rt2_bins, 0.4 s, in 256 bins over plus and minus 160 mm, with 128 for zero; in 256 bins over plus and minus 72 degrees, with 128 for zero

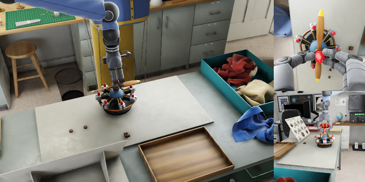R 693 -221 158, 8 0 -100, 100 -2 8, 19, tips 0 -23 158, 15 18 160, -15 20 160. Base. Camera 1808 -509 1014, -74 26 -62, 35 94 -1

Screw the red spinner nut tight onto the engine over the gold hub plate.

0 128 128 128 128 128 128 215 128 114 134 128 139 133 128 141 133 128 128 128
